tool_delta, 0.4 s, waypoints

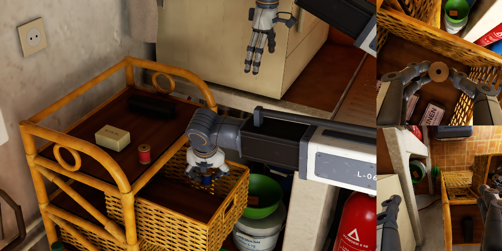R 201 526 1134, 0 100 0, -49 0 -87, 126, tips 0 -75 146, 12 74 147, -12 74 147. L 46 764 918, 6 91 42, 99 0 -16, 24, tips 0 21 145, 12 -21 146, -12 -19 146. Camera 1698, 0 55 83, 100 1 0

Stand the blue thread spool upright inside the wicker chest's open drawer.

R500500500 L492500521500500501485t500493498i500507498m500505499
